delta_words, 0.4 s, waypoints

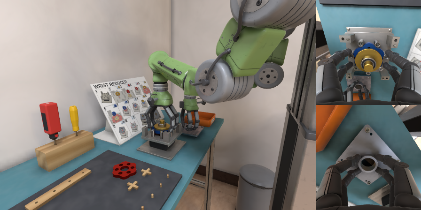R 154 326 805, 0 100 0, 27 0 -96, 33, tips 19 -25 146, 18 24 146, -18 24 146, -18 -25 146. L 11 260 652, 1 100 -1, -86 1 50, 79, tips 18 48 146, 18 -47 146, -18 -47 146, -18 47 147. Base. Camera 350, 0 25 97, 100 2 0

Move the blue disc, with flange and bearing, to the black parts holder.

R right 0 open 20t499492500i500512500m500508500r500493500 L down 4 tipaway 0 close 12t500497500i500508500m500504500r500498501 B500500500
